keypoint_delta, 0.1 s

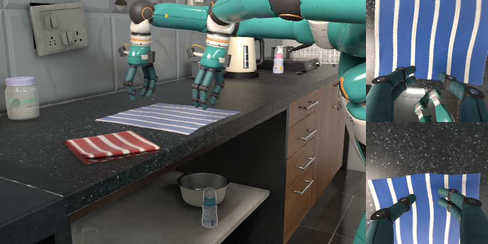R -131 182 1164, -8 99 11, 54 -5 84, 43, tips 0 -31 145, 12 30 147, -12 30 147. L 62 185 1039, -17 98 5, 54 5 84, 44, tips 0 31 145, 12 -30 146, -12 -30 146. Camera 1078, 0 22 97, 100 1 0

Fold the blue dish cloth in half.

R500509501498500496502500504t500500500i500500500m500500500 L499509501503500504497500497t500500500i500500500m500500500
